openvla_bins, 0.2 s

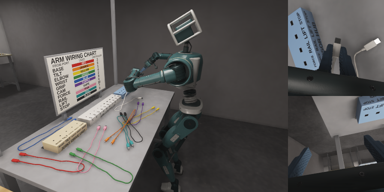R -13 -268 1652, -63 61 47, -31 36 -88, 110. L -87 -74 1471, -10 62 78, 54 69 -48, 15. Base. Camera 598, 3 -92 -39

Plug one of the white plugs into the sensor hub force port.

128 128 128 128 128 128 255 121 117 124 112 134 183 0 128 128 128
